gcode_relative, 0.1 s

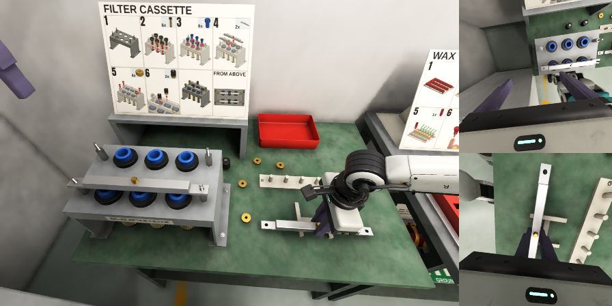R 379 -225 33, 0 0 -100, 100 -1 0, 22. L 399 389 427, 0 0 -100, 0 -100 0, 128. Base. Head 3 49. Camera 148 4 594, 65 4 -76, 5 -100 0

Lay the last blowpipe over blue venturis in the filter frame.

T1 G91 G1 X0.0 Y0.0 Z16.0 A0.0 B0.0 C0.0 S0.0
